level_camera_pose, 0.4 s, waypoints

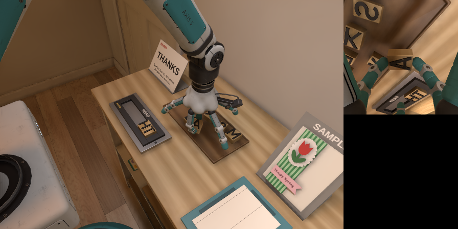R 72 559 495, 0 100 0, -97 0 -25, 158, tips 0 -119 127, 111 -36 129, 17 22 151, -69 95 129, -28 -10 151. Base. Camera 630, -2 72 69, 100 2 0
R518640374500600500403500475158t500500500i500500500m500500500r500500500l500500500 B500500500

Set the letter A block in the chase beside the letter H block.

R494637380499600501400499509145m495496498l506503498
